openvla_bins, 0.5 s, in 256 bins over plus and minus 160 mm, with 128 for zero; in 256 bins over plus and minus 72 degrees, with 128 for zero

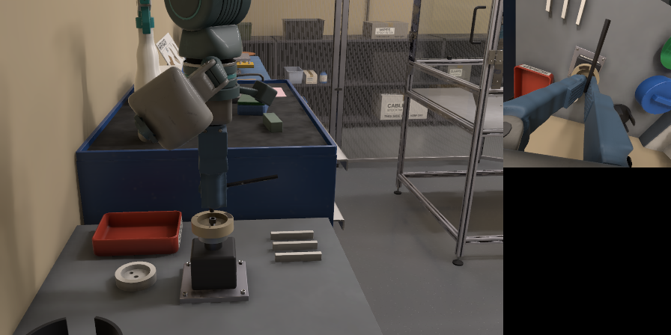R -49 38 660, 0 94 34, 13 34 -93, 4. Camera 392, 0 -94 -34

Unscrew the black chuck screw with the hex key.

125 128 127 128 223 163 0
